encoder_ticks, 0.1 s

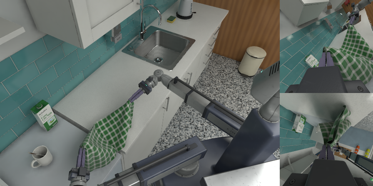R joints -31 109 112 76 -88 76, 467 356 178, -47 85 -25, -82 -52 -24, 3. L joints 103 62 57 86 -109 -125, 172 649 221, 99 -12 -6, -13 -83 -55, 3. Torso joints 658. Camera -328 482 1123, 66 -15 -74, -22 -98 0
1691,109,112,2909,1049,2918,3,3216,62,57,3027,803,629,3,658

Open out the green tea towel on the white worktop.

1755,103,107,2961,1012,2889,0,3196,55,50,3054,800,634,0,658
